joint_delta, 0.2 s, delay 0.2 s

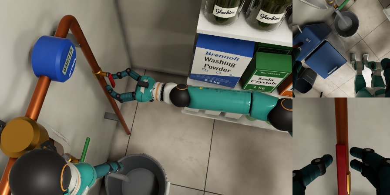R joints 105 23 -63 50 14 -8 -35, 813 134 757, 75 64 -18, -65 76 -1, 27, tips 0 -23 145, 12 22 146, -12 22 146. L joints 166 81 -97 78 -63 115 -56, 518 319 1033, 0 0 -100, 0 -100 0, 126, tips 0 75 145, 12 -74 147, -12 -74 147. Torso joints 245. Camera 406 205 1636, 32 -14 -94, -54 -84 -6

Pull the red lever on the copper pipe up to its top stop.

R503498496495523506515486t500508500i500492500m500492500
